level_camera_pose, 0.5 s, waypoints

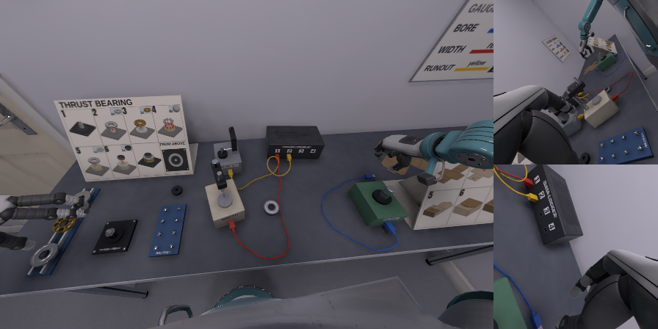R 439 384 348, 31 93 17, -38 -4 92, 17, tips 15 24 124, 15 70 125, 7 43 74. L -373 322 119, 30 94 17, -82 34 -45, 96, tips 15 12 123, 21 -106 124, 4 -106 125. Base. Camera 540, 0 75 66, 100 0 0
R610596337531593517462496592017t500500500i500500500m500500500 L407580280530594517418534455096t500500500i500500500m500500500 B500500500

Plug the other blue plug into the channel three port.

R620608349537593509486496599017i500499500
